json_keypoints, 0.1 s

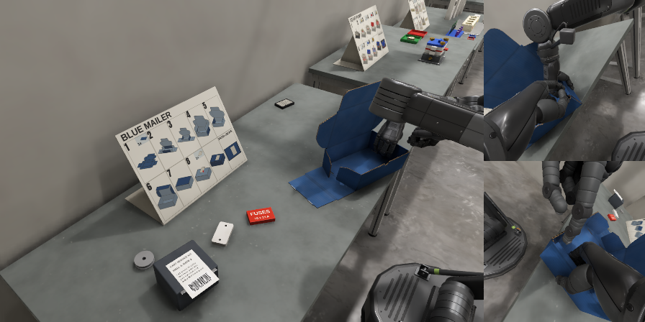R 384 -120 810, 0 -10 -100, -1 100 -10, 3, tips 17 33 124, 19 54 122, 4 49 115, -10 42 112, -28 63 110. L 281 -68 892, 6 -3 -100, -88 46 -7, 0, tips 33 -78 95, 29 -110 121, 5 -41 64, -9 -38 59, -22 -37 55. Base. Camera 198 1049 1550, 48 -64 -60, -79 -61 1
{"right": {"points": [384.5, -108.7, 929.4, 384.6, -131.7, 811.0, 384.2, -108.9, 808.8], "thumb": [16.9, 33.3, 124.4], "index": [19.1, 53.6, 121.7], "middle": [3.6, 48.6, 115.4], "ring": [-10.5, 42.4, 111.5], "little": [-27.5, 63.3, 109.6]}, "left": {"points": [273.8, -64.5, 1011.8, 272.4, -63.4, 891.4, 290.1, -72.6, 892.7], "thumb": [33.2, -78.0, 94.5], "index": [28.6, -110.1, 121.1], "middle": [5.2, -40.7, 64.2], "ring": [-9.5, -37.9, 58.6], "little": [-21.8, -37.0, 55.1]}, "base": [0.0, 0.0, 0.000]}

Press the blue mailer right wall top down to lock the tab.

{"right": {"points": [383.2, -108.8, 926.8, 383.2, -130.1, 808.3, 382.9, -109.9, 806.4], "thumb": [15.9, 61.6, 112.5], "index": [19.5, 44.8, 117.8], "middle": [6.0, 38.8, 107.7], "ring": [-10.0, 35.1, 106.1], "little": [-27.4, 63.3, 109.7]}, "left": {"points": [276.4, -61.4, 1006.8, 275.1, -60.4, 886.4, 292.8, -69.6, 887.8], "thumb": [33.3, -77.8, 95.3], "index": [28.5, -110.1, 121.2], "middle": [5.2, -40.7, 64.0], "ring": [-9.5, -37.9, 58.5], "little": [-21.6, -37.2, 54.9]}}
